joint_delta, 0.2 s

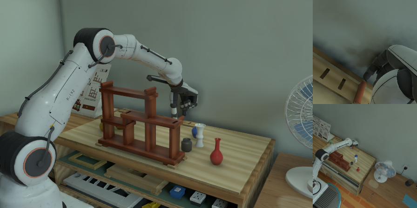R joints 4 38 74 -3 32 -16, 855 -26 49, 6 0 -100, 100 -1 6, 44, tips 21 21 176, 22 112 178, 9 62 105, -14 57 94, -30 55 85. Torso joints 405. Base. Camera -297 -606 475, 82 51 -28, 53 -85 0

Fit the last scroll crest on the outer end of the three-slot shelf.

R500503505504489501499t500500500i500501500m500500500r500500499l500500500 B500500500
